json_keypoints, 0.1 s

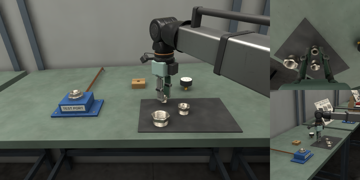R 395 -601 43, 0 0 -100, -67 -75 0, 24. Base. Camera 443 -16 354, 8 -89 -44, -100 -6 -6
{"arm": {"points": [395.1, -601.3, 162.5, 409.9, -584.5, 42.6, 380.3, -617.6, 42.5]}, "base": [0.0, 0.0, 0.000]}

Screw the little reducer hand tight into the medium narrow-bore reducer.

{"arm": {"points": [410.9, -600.0, 214.8, 416.8, -591.0, 94.8, 404.9, -608.5, 94.8]}, "base": [-0.2, 0.0, 0.000]}
